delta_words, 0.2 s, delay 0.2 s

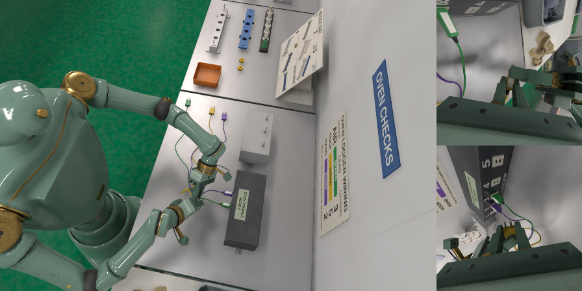R -38 1014 341, 52 70 50, -65 70 -29, 24. L -47 1014 363, -29 69 -66, -51 -70 -50, 14. Base. Camera 1143, 3 86 51, 100 -4 0

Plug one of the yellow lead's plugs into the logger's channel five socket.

R near 1 tipaway 0 open 18 L right 0 close 14 B500500500
